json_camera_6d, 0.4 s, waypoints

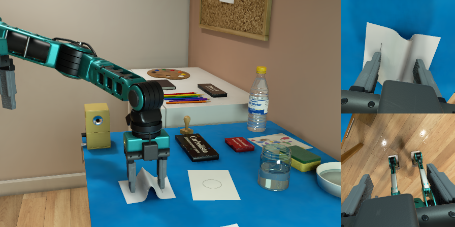R -335 -8 652, -1 96 29, -50 25 -83, 94. L -55 162 840, -1 96 29, -96 7 -27, 57. Camera 415, 2 -96 -29
{"right": {"position": [-0.335, -0.008, 0.652], "rotation": [0.867, 0.158, -0.473, -0.499, 0.247, -0.831], "gripper": 0.094}, "left": {"position": [-0.055, 0.162, 0.840], "rotation": [0.274, 0.286, -0.918, -0.962, 0.068, -0.265], "gripper": 0.057}}

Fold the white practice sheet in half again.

{"right": {"position": [-0.334, -0.008, 0.652], "rotation": [0.867, 0.159, -0.473, -0.499, 0.247, -0.831], "gripper": 0.094}, "left": {"position": [-0.055, 0.163, 0.841], "rotation": [0.274, 0.286, -0.918, -0.962, 0.069, -0.266], "gripper": 0.047}}
